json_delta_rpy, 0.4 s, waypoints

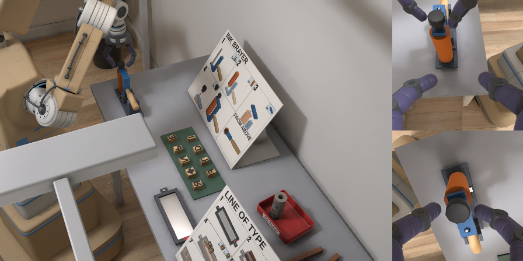R 405 -89 152, 0 0 -100, 78 -62 0, 37, tips 0 -27 146, 0 27 146. L 415 27 166, -25 -66 -71, -94 35 0, 46, tips 0 32 146, 0 -31 147. Base. Camera -356 -1225 1266, 49 47 -74, 72 -69 4

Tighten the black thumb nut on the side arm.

{"right": {"position": {"x": 0.3, "y": -0.3, "z": 0.4}, "rotation": {"roll": 0.0, "pitch": 0.0, "yaw": -0.1}, "grip": 0.19, "thumb": {"thumb_x": 0.0, "thumb_y": 7.3, "thumb_z": 0.0}, "index": {"index_x": 0.0, "index_y": -6.9, "index_z": 0.0}}, "left": {"position": {"x": -0.1, "y": 0.1, "z": 0.1}, "rotation": {"roll": 0.2, "pitch": 0.0, "yaw": 0.2}, "grip": 0.37, "thumb": {"thumb_x": 0.0, "thumb_y": -0.2, "thumb_z": 0.0}, "index": {"index_x": 0.0, "index_y": -0.4, "index_z": -0.2}}, "base": {"forward": 0.1, "left": -0.1, "turn_left": 0.0}}
